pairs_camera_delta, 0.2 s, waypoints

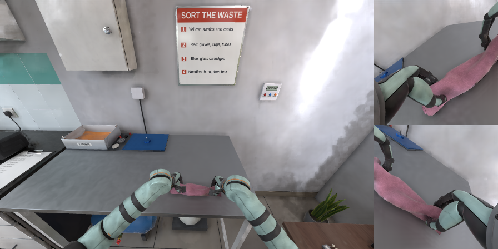R 130 316 597, -23 83 50, 9 -49 86, 20, tips 13 24 104, 18 56 105, 3 56 105. L -33 308 612, 24 85 46, -10 49 -86, 24, tips 13 -21 104, 18 -56 105, 4 -58 105. Base. Head 1 27. Camera 598, 0 -87 -50

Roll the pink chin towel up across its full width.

R: position x=+0 y=-6 z=-4 grip=-1 thumb thumb_x=+0 thumb_y=+0 thumb_z=+0 index index_x=+0 index_y=+0 index_z=+0 middle middle_x=+0 middle_y=+0 middle_z=+0 | L: position x=+0 y=-6 z=-4 grip=-1 thumb thumb_x=+0 thumb_y=-1 thumb_z=+0 index index_x=+0 index_y=+0 index_z=+0 middle middle_x=+0 middle_y=+0 middle_z=+0 | base forward=+0 left=+0 turn_left=+0.0 | head pan=+0.1 tilt=+0.1
